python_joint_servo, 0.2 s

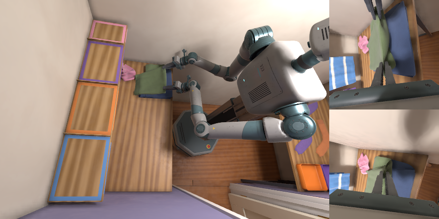R joints -19 3 27 118 16 -57 77, 441 -465 97, 68 -20 -71, -71 10 -70, 10. L joints 41 -8 -102 84 -5 -72 7, 469 -274 95, 64 -35 -68, -70 9 -71, 7. Torso joints 940. Base. Camera 768 282 1202, -22 -31 -92, -97 17 17
right.servo_j([-0.340, 0.061, 0.465, 2.067, 0.286, -0.999, 1.351])
right.gripper.move(0.010)
left.servo_j([0.719, -0.139, -1.786, 1.471, -0.086, -1.260, 0.125])
left.gripper.move(0.007)
torso.move(0.940)
base.move(0.000, 0.000, 0.000)

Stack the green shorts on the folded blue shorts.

right.servo_j([-0.386, 0.042, 0.467, 2.049, 0.301, -0.934, 1.332])
right.gripper.move(0.005)
left.servo_j([0.679, -0.139, -1.809, 1.454, -0.129, -1.254, 0.148])
left.gripper.move(0.005)
